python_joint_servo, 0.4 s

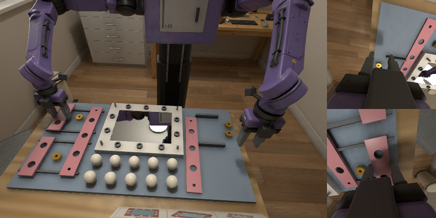R joints 127 82 28 95 -66 -76 35, 431 -511 863, 0 0 -100, -7 -100 0, 47. L joints 117 5 21 63 -6 -68 33, 629 177 950, 0 0 -100, -7 -100 0, 40. Torso joints 789. Base. Camera 942 -109 1398, -71 3 -70, 2 100 3
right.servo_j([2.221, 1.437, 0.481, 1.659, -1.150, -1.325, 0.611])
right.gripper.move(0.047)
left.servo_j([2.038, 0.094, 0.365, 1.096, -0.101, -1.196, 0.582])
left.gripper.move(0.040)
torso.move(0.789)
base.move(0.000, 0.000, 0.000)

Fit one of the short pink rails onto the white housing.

right.servo_j([2.165, 1.261, 0.541, 1.800, -1.135, -1.284, 0.860])
right.gripper.move(0.038)
left.servo_j([2.039, 0.094, 0.364, 1.098, -0.102, -1.193, 0.582])
